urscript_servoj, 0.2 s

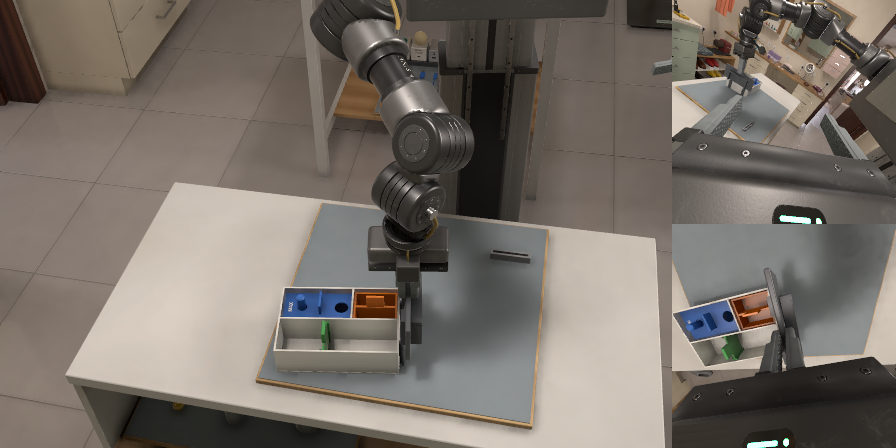R joints 95 2 -128 44 -71 35 135, 649 -174 990, -11 0 -99, 1 100 0, 7. L joints 0 56 6 127 -48 33 -106, 391 235 1144, 19 -98 -7, -94 -20 27, 110. Torso joints 830. Camera 1471 -172 1918, -72 -9 -69, -6 100 -6
servoj([1.6621, 0.0270, -2.2344, 0.7637, -1.2365, 0.6066, 2.3526]) # right
rq_move(239) # right
servoj([-0.0083, 0.9761, 0.1050, 2.2095, -0.8321, 0.5756, -1.8465]) # left
rq_move(0) # left
set_torso([0.830])

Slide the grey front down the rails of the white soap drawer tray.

servoj([1.6611, 0.0299, -2.2310, 0.7689, -1.2361, 0.6013, 2.3539]) # right
rq_move(255) # right
servoj([-0.0091, 0.9761, 0.1060, 2.2106, -0.8318, 0.5753, -1.8461]) # left
